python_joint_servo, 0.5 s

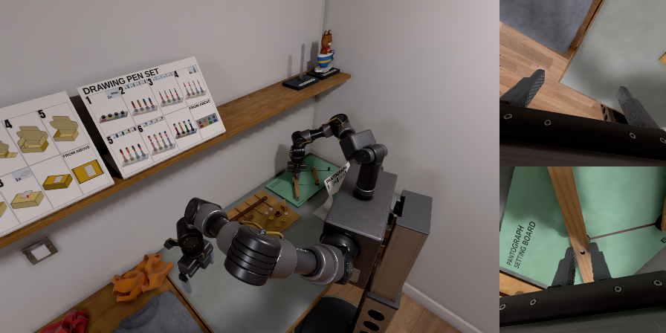R joints 100 61 -124 94 -65 3 4, 478 -503 67, 0 0 -100, -89 -47 0, 22. L joints -22 138 21 108 -65 38 135, 447 448 360, 0 0 -100, 0 -100 0, 110. Torso joints 724. Base. Camera 7 826 1201, 42 -69 -59, -87 -49 -4
right.servo_j([1.752, 1.062, -2.165, 1.633, -1.130, 0.057, 0.075])
right.gripper.move(0.022)
left.servo_j([-0.378, 2.413, 0.362, 1.886, -1.130, 0.670, 2.364])
left.gripper.move(0.110)
torso.move(0.724)
base.move(0.000, 0.000, 0.000)

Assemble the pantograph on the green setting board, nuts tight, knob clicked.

right.servo_j([1.728, 1.056, -2.165, 1.620, -1.109, 0.051, 0.070])
right.gripper.move(0.000)
